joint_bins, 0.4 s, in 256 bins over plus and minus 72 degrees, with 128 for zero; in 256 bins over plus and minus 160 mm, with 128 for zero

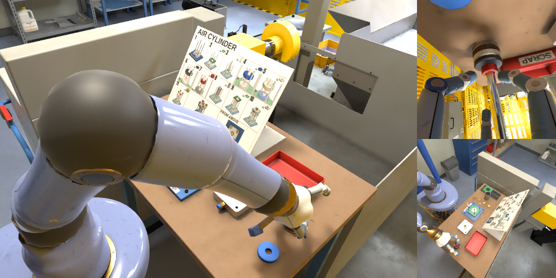R joints 89 33 53 126 58 1 -147, 484 -268 68, 65 -7 -76, 59 66 45, 66, tips 0 -26 147, 24 15 146, -60 34 147. Torso joints 503. Base. Camera 1 -407 646, 57 52 -64, 69 -72 3

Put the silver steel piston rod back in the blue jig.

104 113 100 124 124 145 141 99 128 128 128 128 128 128 138 122 129 128 128 128 128
